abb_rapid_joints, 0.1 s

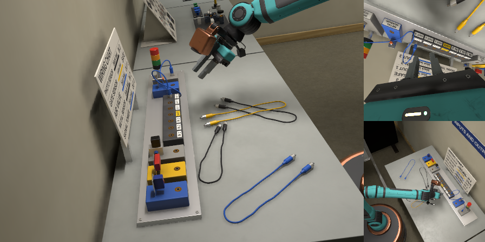R joints 42 -6 116 39 32 -85, 603 -384 135, 71 -19 -68, -13 92 -38, 27. Camera 1005 703 627, -24 -83 -50, -93 35 -14
MoveAbsJ [41.7,-6.1,116.4,39.4,31.9,-85.3], vmax, fine, tool0;
g_MoveTo 27.4;

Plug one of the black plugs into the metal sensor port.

MoveAbsJ [41.6,-7.1,116.2,34.9,34.9,-93.3], vmax, fine, tool0;
